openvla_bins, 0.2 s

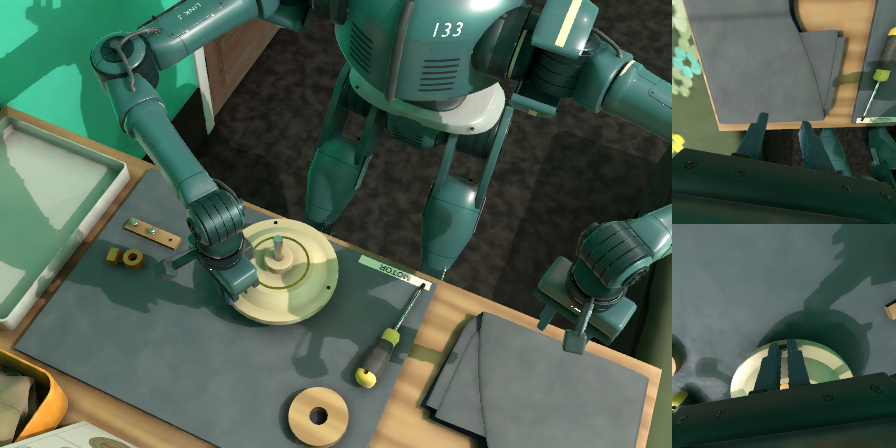R -169 107 1155, -4 55 83, -66 -64 39, 10. L 310 149 1011, -4 55 84, -77 -55 32, 40. Base. Camera 1104, 4 -55 -83

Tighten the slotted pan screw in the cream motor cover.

127 127 129 126 177 206 16 128 128 128 128 128 128 93 128 128 128
